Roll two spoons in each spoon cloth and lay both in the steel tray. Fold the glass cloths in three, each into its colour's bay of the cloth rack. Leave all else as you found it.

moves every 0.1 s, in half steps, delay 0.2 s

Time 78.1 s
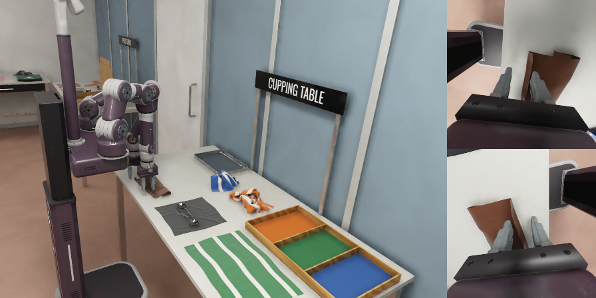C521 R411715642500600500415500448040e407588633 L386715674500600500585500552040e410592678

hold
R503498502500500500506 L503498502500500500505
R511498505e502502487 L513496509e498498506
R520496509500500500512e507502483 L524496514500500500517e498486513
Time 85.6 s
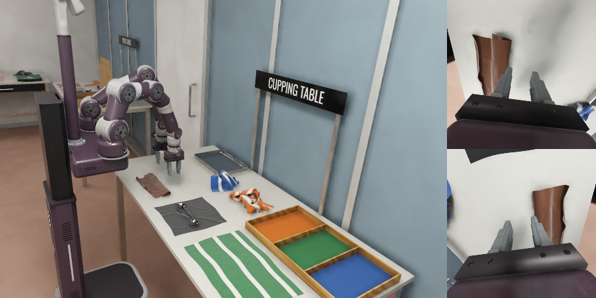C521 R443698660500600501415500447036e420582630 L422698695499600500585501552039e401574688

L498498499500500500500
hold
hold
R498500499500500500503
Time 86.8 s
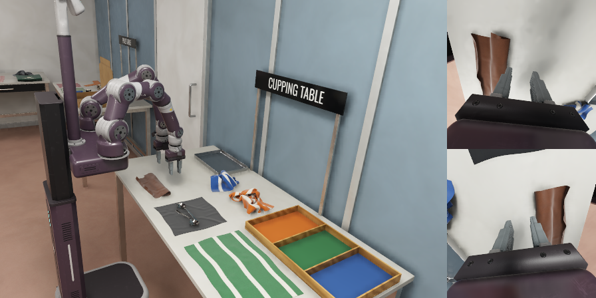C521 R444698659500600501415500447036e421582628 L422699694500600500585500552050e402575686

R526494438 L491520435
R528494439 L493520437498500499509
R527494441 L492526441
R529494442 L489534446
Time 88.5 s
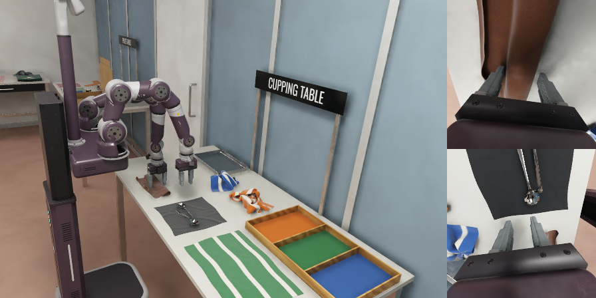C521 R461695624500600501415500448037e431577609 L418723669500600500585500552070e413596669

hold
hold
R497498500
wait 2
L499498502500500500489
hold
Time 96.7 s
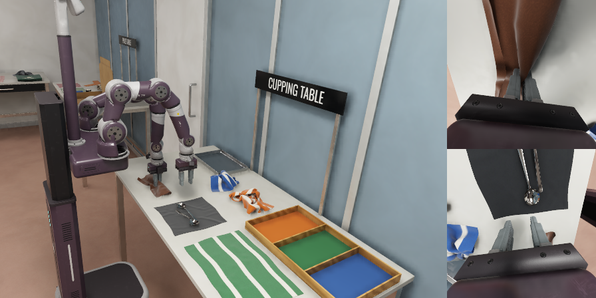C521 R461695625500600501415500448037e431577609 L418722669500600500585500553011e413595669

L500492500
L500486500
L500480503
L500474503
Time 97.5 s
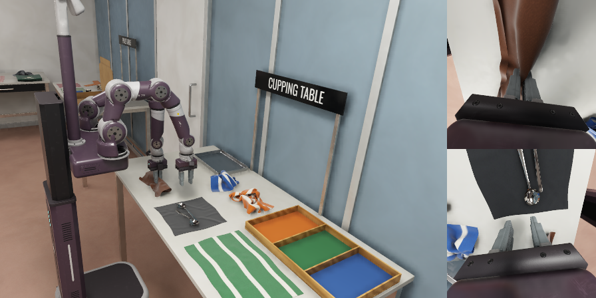C521 R461695625500600501415500448037e431577609 L419717670500600500585500553011e411589669

hold
hold
L497498500
hold
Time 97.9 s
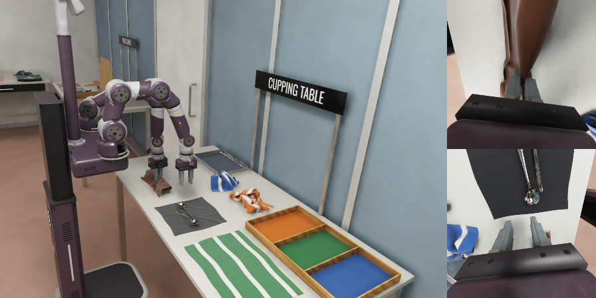C521 R461695625500600501415500448037e431577609 L419715670500600500585500553012e411588669

hold
hold
L502486504
L506472509
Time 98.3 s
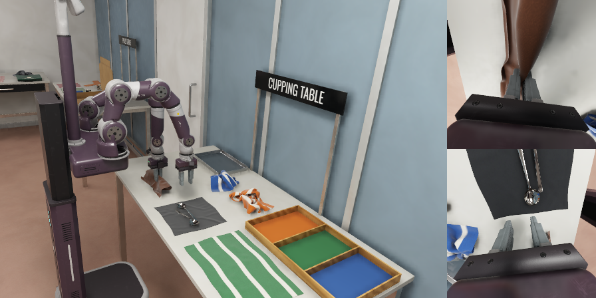C521 R461695625500600501415500448037e431577609 L419715670500600500585500553012e411588669

L507458515
L508452523
L513454531500500500500
L518458537
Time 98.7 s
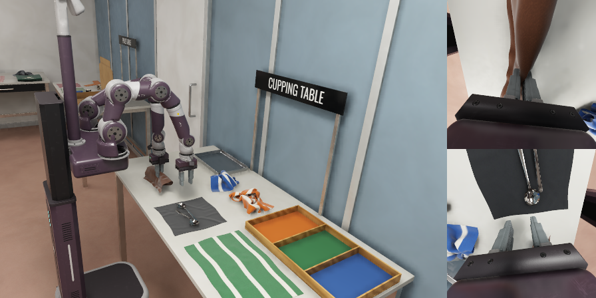C521 R461695625500600501415500448037e431577609 L421707673500600500585500553011e407581672

L522466542
L522476545
L523480548
L523482550
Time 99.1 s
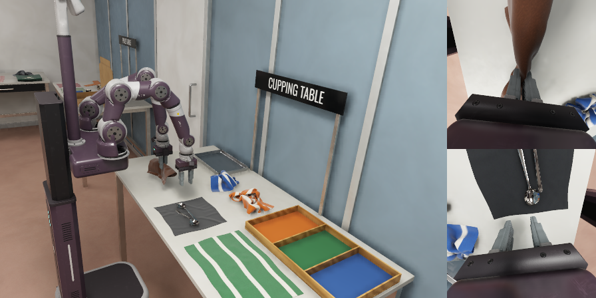C521 R461695625500600501415500448037e431577609 L426699682500600499585501553011e404576679

L523482550
L523484548
L520486541
L516488533
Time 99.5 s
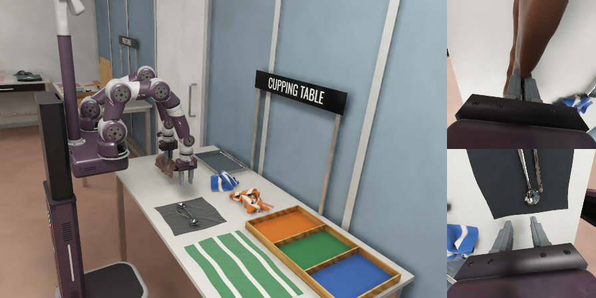C521 R461695625500600501415500448037e431577609 L432696694500600499585500553011e403575685

L512490525
L508492520
hold
hold
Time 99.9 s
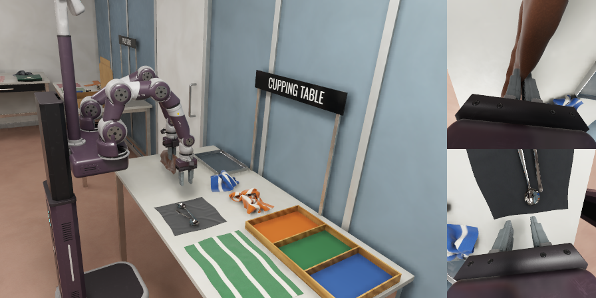C521 R461695625500600501415500448037e430577609 L434694699500600500585500553011e402576689

L498498499
hold
hold
hold
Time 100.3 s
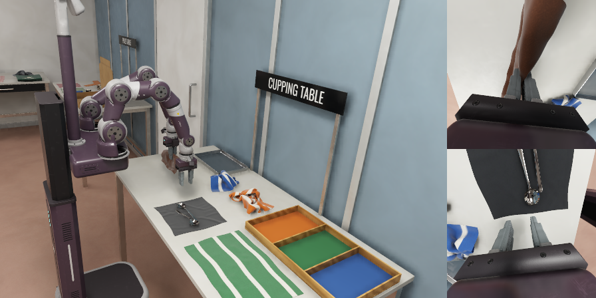C521 R461695625500600501415500448037e430577609 L435694700500600500585500553010e402576689

hold
hold
hold
hold
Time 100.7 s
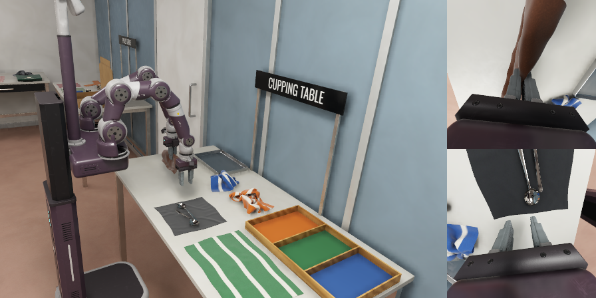C521 R461695625500600501415500448037e430577609 L435694700500600500585500553010e402576689

hold
hold
hold
hold
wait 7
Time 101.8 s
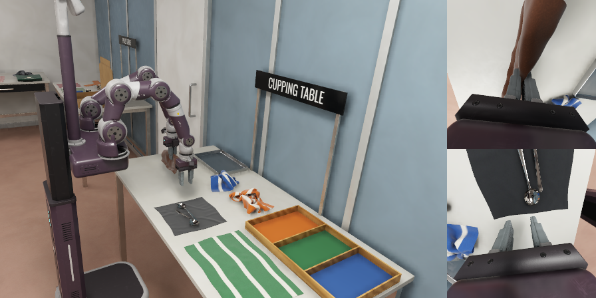C521 R461695625500600501415500448037e430577609 L435694700500600500585500553010e402576689

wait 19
B501500500
B508500500
B519500500
B531500500
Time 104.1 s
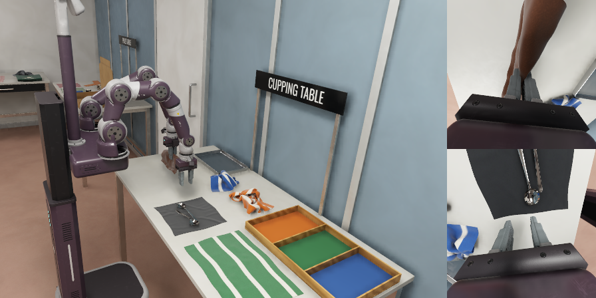C521 R462695625500600501415500448037e432577610 L435694700500600500585500553010e403576690

B541500500
B548500500
B553500501
B555500501
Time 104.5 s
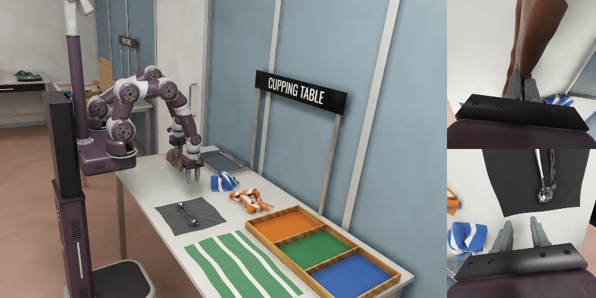C521 R474695633500600501415500448037e446577619 L448694708500600500585500553010e418576699

B554499500
B549499500
L497496498 B542500500
B532500500
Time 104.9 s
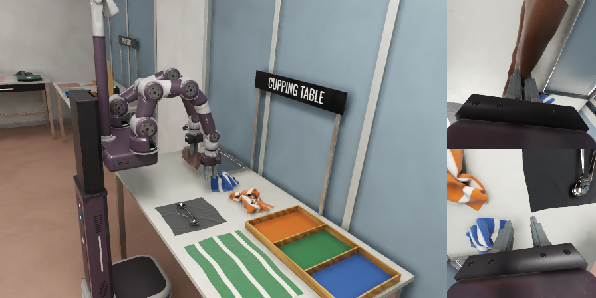C521 R495695646500600500415500448037e466577631 L468694721500600500585500553010e438576711

B520500500
B508500500
hold
hold
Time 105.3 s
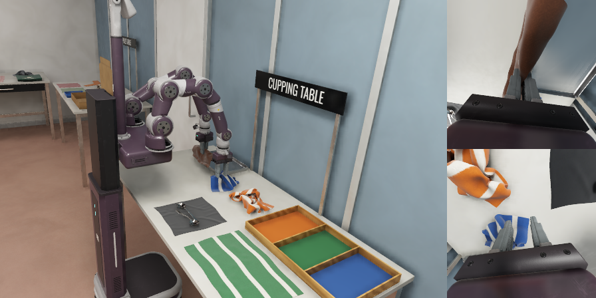C521 R505695653499600500415500448037e474576636 L479694727500600500585500553010e446575716

hold
hold
hold
hold
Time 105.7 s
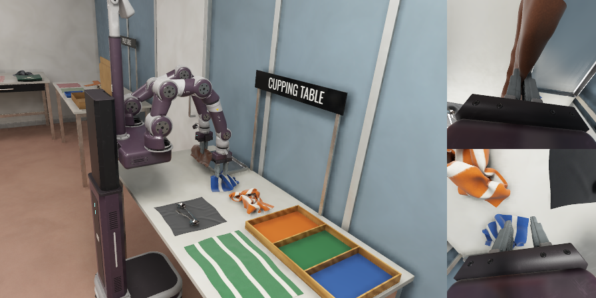C521 R505695652500600501415500448037e474577636 L478694727500600500585500553010e446576716

hold
hold
hold
hold
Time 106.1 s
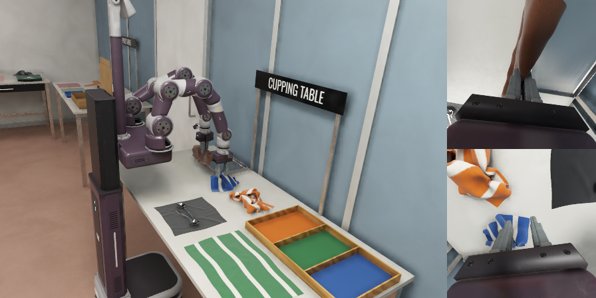C521 R505695652500600501415500448037e474577636 L478694727500600500585500553010e446576716

hold
hold
hold
hold
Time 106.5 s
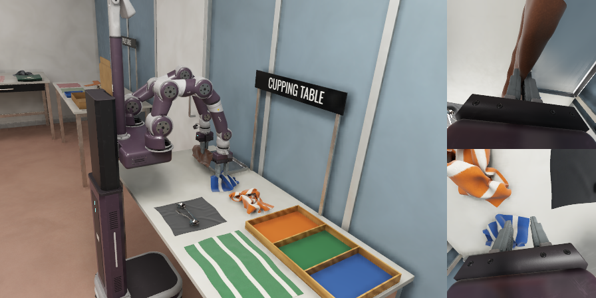C521 R505695652500600501415500448037e474577636 L479694727500600500585500553010e446576716

hold
hold
hold
hold
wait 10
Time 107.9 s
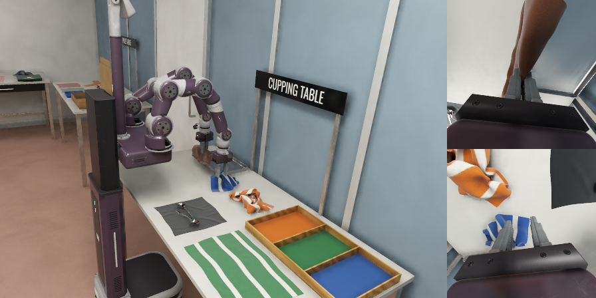C521 R505695652500600501415500448037e474577636 L478694727500600500585500553010e446576716

hold
hold
hold
hold
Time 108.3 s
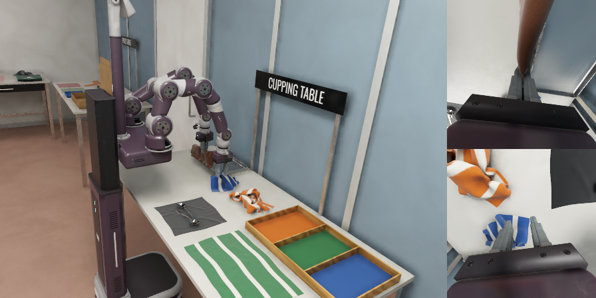C521 R505695652500600501415500448037e474577636 L478694727500600500585500553006e446576716

hold
hold
hold
hold
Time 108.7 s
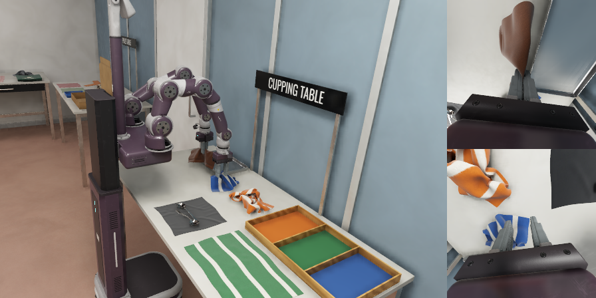C521 R505695652500600501415500448037e474577636 L478694727500600500585500553006e446576716

hold
hold
hold
hold
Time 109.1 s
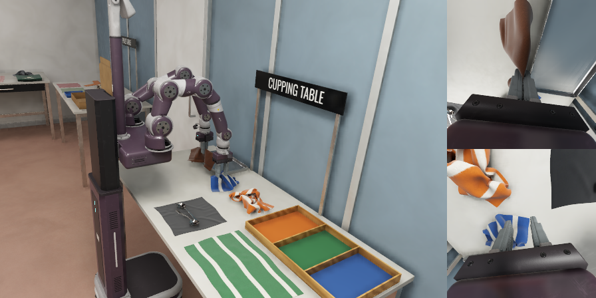C521 R505695652500600501415500448037e474577636 L478694727500600500585500553006e446576716

hold
hold
hold
hold
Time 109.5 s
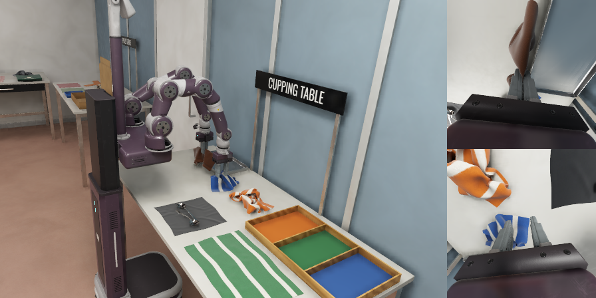C521 R505695652500600501415500448037e474577636 L478694727500600500585500553006e446576716

hold
hold
hold
hold
hold
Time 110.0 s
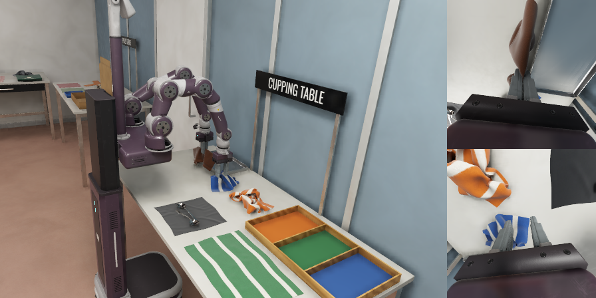C521 R505695652500600501415500448037e474577636 L478694727500600500585500553006e446576716

hold
hold
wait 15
B495500500
B483500500
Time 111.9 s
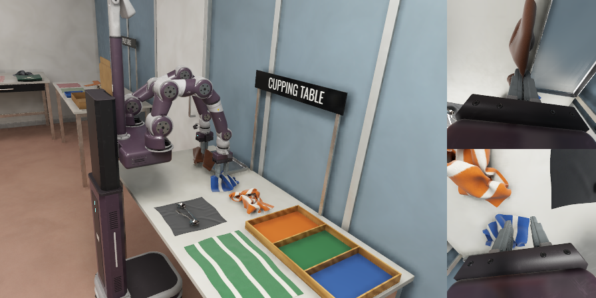C521 R505695652500600501415500448037e474577636 L478694727500600500585500553006e446576716

B468500500
B456501500
B447501500
B444500500
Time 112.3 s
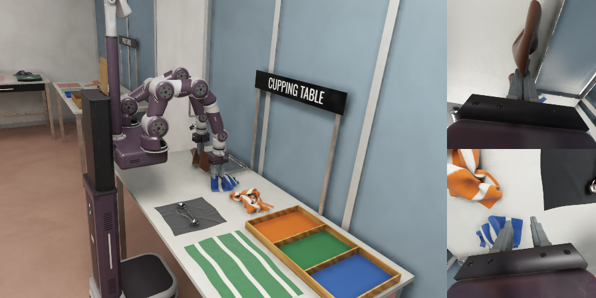C521 R494695646499600500415500448037e463576629 L468694721500600500585500553006e435575709

B446500500
B452501500
B463501500
B477500499
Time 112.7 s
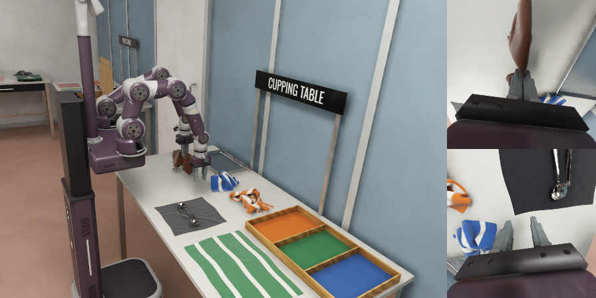C521 R473695633500600501415500448037e443577617 L447694708500600500585500553006e415576697

B490500499
hold
hold
hold
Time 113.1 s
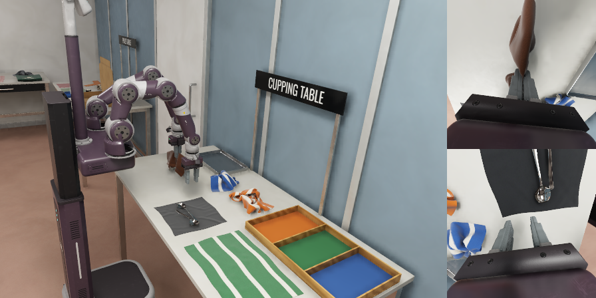C521 R468695630500600501415500448037e438577614 L442694705500600500585500552006e410576694

hold
hold
hold
hold
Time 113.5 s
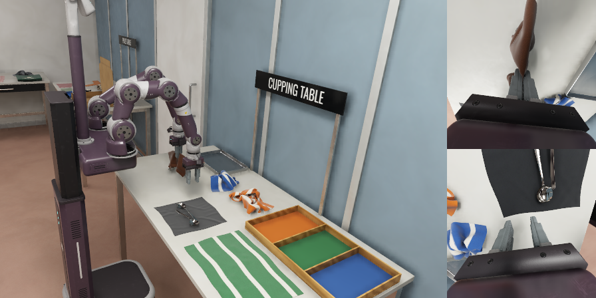C521 R469695630500600501415500448037e438577614 L442694705500600500585500553006e410576694

hold
hold
hold
hold
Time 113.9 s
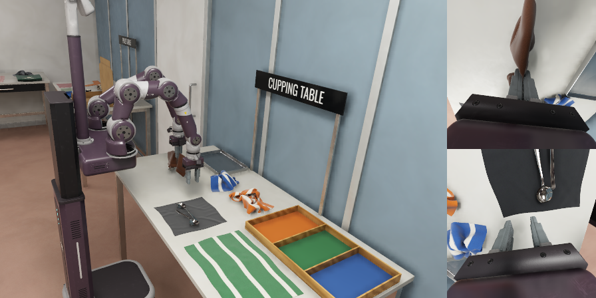C521 R469695630500600501415500448037e438577614 L443694705500600500585500553006e410576694

hold
hold
hold
hold
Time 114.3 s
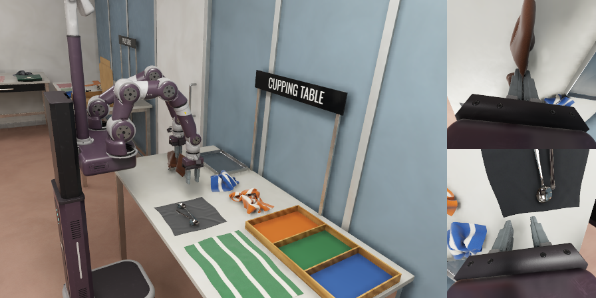C521 R469695630500600501415500448037e438577614 L442694705500600500585500553006e410576694

hold
hold
hold
hold
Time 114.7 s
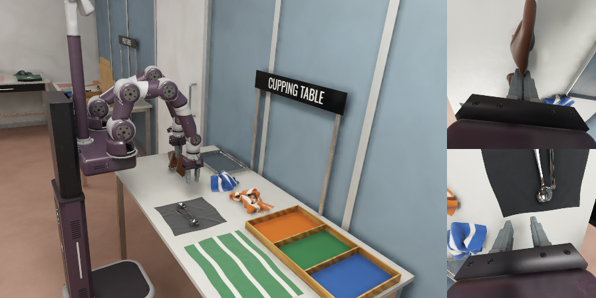C521 R469695630500600501415500448037e438577614 L442694705500600500585500553006e410576694

hold
L498502506
L499510512
L502518518
L504524525
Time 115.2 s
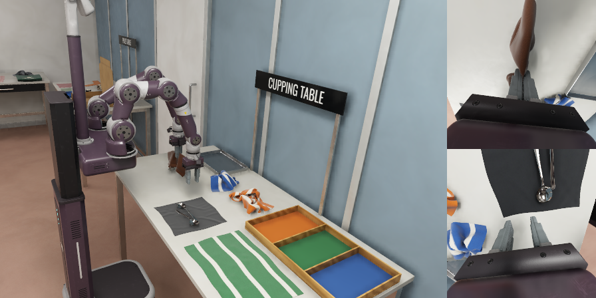C521 R469695630500600501415500448037e438577614 L442695706500600500585500552006e410577695

L505526528
L504526529
L506524526
L508524523
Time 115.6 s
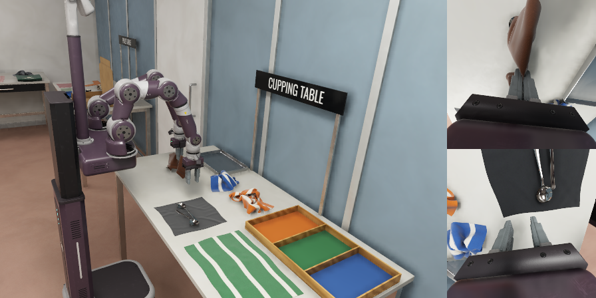C521 R469695630500600501415500448037e438577614 L444701711500600500585501553006e412583699

L510524521
L512526521
L515526520
L516526519
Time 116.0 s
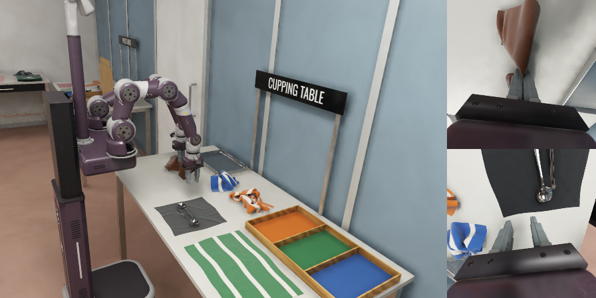C521 R469695630500600501415500448037e438577614 L446707717500600500585501553006e413591703

L517526517
L520524517
L520524517
L520524517
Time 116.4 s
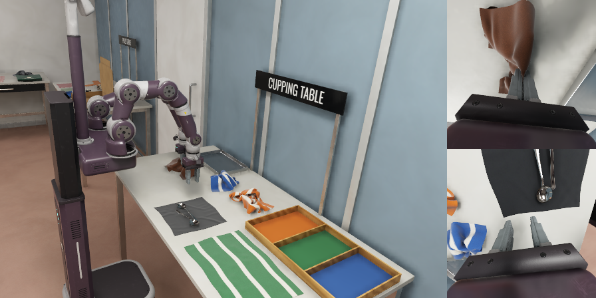C521 R469695630500600501415500448037e438577614 L450713721499600500585501552006e415599705

L516522516
L512516514
L510510510
L508506506501500498506
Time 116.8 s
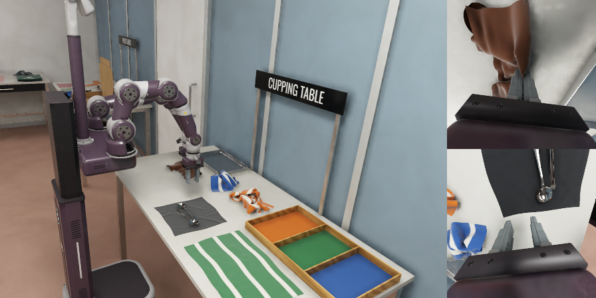C521 R469695630500600501415500448037e438577614 L455719725499600500585501552006e416607706

L503504502
hold
hold
hold
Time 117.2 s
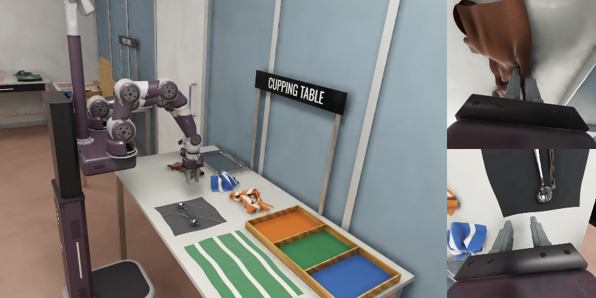C521 R469695630500600501415500448037e438577614 L456720726500600500585500553012e416609707

hold
hold
hold
hold
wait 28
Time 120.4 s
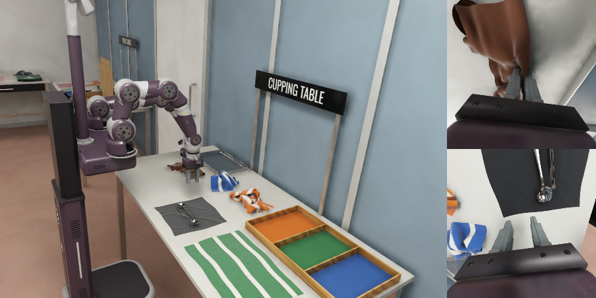C521 R469695630500600501415500448037e438577614 L456720726500600500585500553012e416609707

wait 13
L497498500500500500514
hold
hold
hold
hold
hold
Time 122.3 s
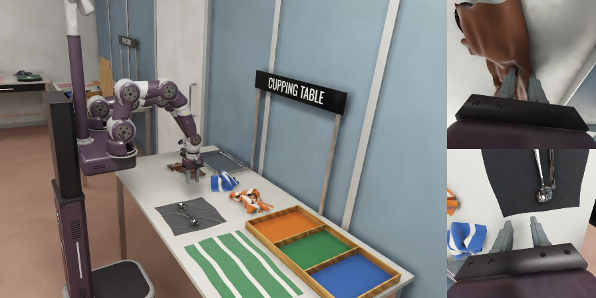C521 R469695630500600501415500448037e438577614 L456720726500600500585500552026e416609707

hold
hold
hold
hold
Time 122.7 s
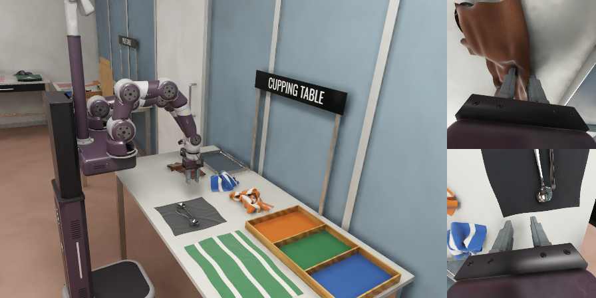C521 R469695630500600501415500448037e438577614 L456720726500600500585500552026e416609707

hold
hold
hold
hold
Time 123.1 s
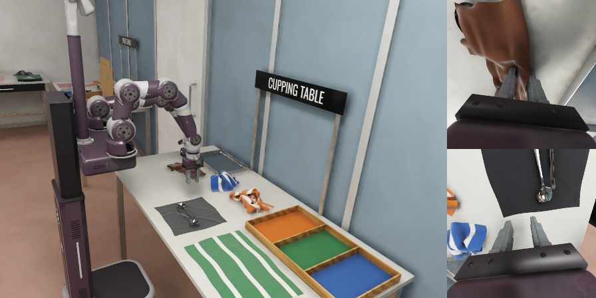C521 R469695630500600501415500448037e438577614 L456720726500600500585500552026e416609707

hold
hold
hold
hold
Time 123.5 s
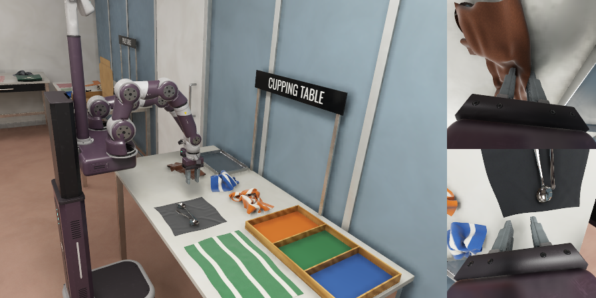C521 R469695630500600501415500448037e438577614 L456720726500600500585500552026e416609707

hold
hold
hold
hold
hold
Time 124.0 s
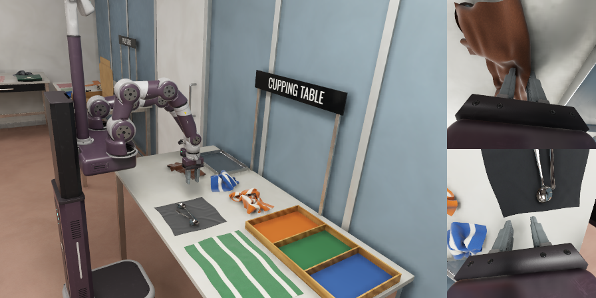C521 R469695630500600501415500448037e438577614 L456720726500600500585500552026e416609707

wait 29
L497482498500500500504
L494464498500500500513
L483450503
L471444509
L458450515
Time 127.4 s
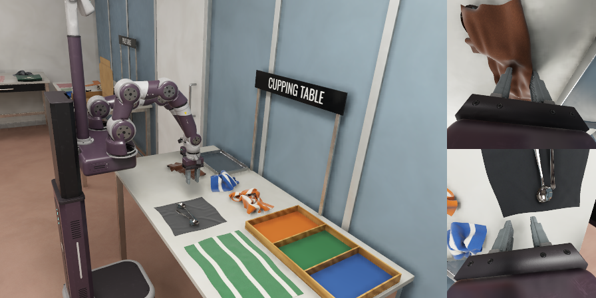C521 R469695630500600501415500448037e438577614 L455715726500600500585500552039e415602707

L446460518500500500495
L438468522
L436474526
L434478525
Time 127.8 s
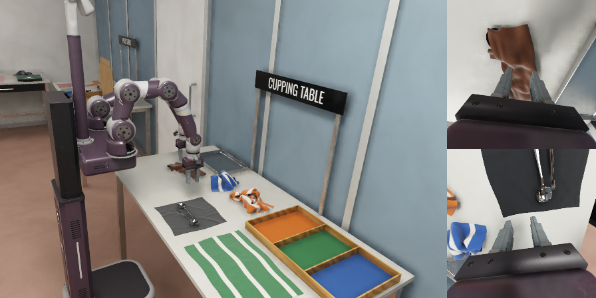C521 R469695630500600501415500448037e438577614 L445705729501600500585499552034e409589710

L435478523500500503496
L442480520
L452482516
L463486511
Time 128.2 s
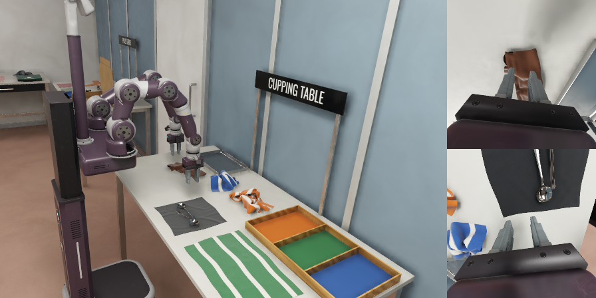C521 R469695630500600501415500448037e438577614 L432700735500600500585500552030e402582715

L473492508
L485496504
hold
hold
